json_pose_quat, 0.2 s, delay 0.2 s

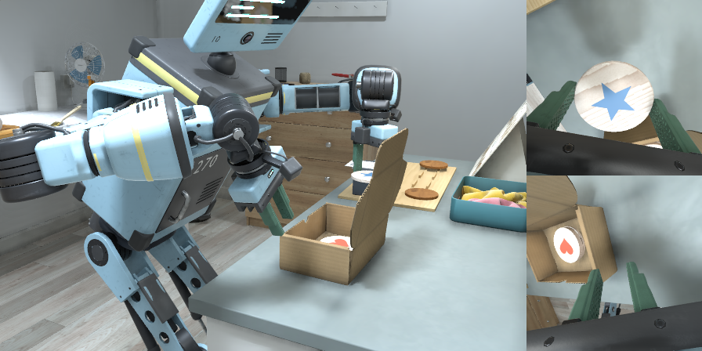R 439 -330 134, 19 45 -87, -5 -88 -47, 30. L 483 96 121, -1 0 -100, 82 -57 -1, 88. Base. Camera 780 -1100 447, -42 87 -27, 90 44 1
{"right": {"position": [0.439, -0.330, 0.134], "rotation": [0.238, -0.966, 0.049, -0.088], "gripper": 0.030}, "left": {"position": [0.483, 0.096, 0.121], "rotation": [0.002, -0.885, -0.465, 0.003], "gripper": 0.088}, "base": [0.000, 0.000, 0.000]}

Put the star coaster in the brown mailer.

{"right": {"position": [0.439, -0.329, 0.134], "rotation": [0.239, -0.966, 0.049, -0.088]}, "left": {"position": [0.487, 0.013, 0.123], "rotation": [0.001, -0.945, -0.328, 0.002], "gripper": 0.084}}
